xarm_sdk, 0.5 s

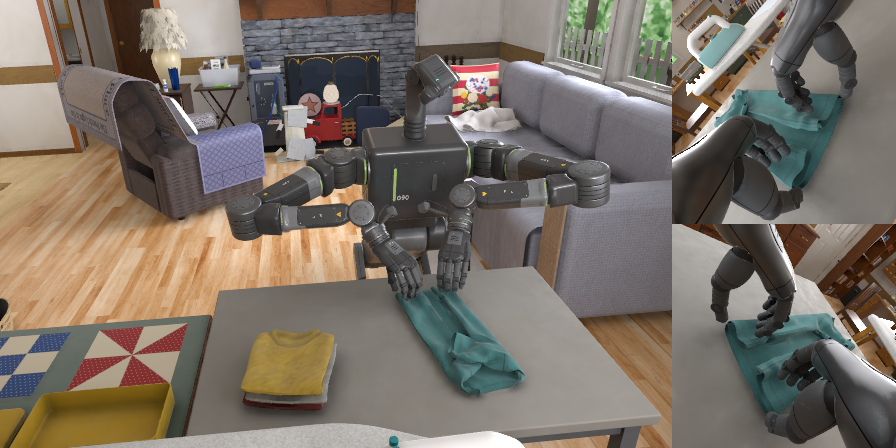R 389 -94 831, 7 6 -100, 72 69 9, 41, tips 15 19 125, 21 75 126, 4 75 125, -13 75 122, -28 77 109. L 371 19 831, 8 -4 -100, -89 44 -9, 41, tips 14 -19 125, 21 -75 125, 4 -75 125, -13 -75 122, -28 -77 109. Base. Camera 1495 -334 1547, -90 6 -42, 8 100 -4
right.set_servo_cartesian([388.7, -94.3, 831.2, 174.7, 0.0, 133.9])
right.set_gripper_position(365)
right.move_thumb(14.8, 18.7, 124.7)
right.move_index(21.3, 74.9, 125.9)
right.move_middle(4.0, 75.0, 125.5)
right.move_ring(-12.8, 75.4, 121.8)
right.move_little(-27.9, 77.3, 109.3)
left.set_servo_cartesian([371.3, 18.6, 830.7, -174.7, 0.1, -116.2])
left.set_gripper_position(364)
left.move_thumb(14.5, -18.8, 124.6)
left.move_index(21.1, -74.9, 125.2)
left.move_middle(4.0, -74.9, 125.2)
left.move_ring(-13.0, -74.7, 122.0)
left.move_little(-27.7, -76.8, 109.0)
base.move(0.0, 0.0, 0.0)

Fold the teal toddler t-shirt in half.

right.set_servo_cartesian([387.9, -95.6, 824.6, 175.3, 0.0, 133.9])
right.set_gripper_position(369)
right.move_thumb(14.9, 18.4, 124.9)
right.move_index(21.3, 75.2, 126.1)
right.move_middle(4.0, 75.3, 125.5)
right.move_ring(-12.8, 75.7, 121.7)
right.move_little(-27.8, 77.6, 109.3)
left.set_servo_cartesian([370.3, 18.2, 824.6, -175.2, -0.4, -116.2])
left.set_gripper_position(369)
left.move_thumb(14.6, -18.3, 124.6)
left.move_index(21.0, -75.2, 125.1)
left.move_middle(4.0, -75.1, 125.2)
left.move_ring(-12.9, -74.9, 122.0)
left.move_little(-27.7, -77.0, 109.0)
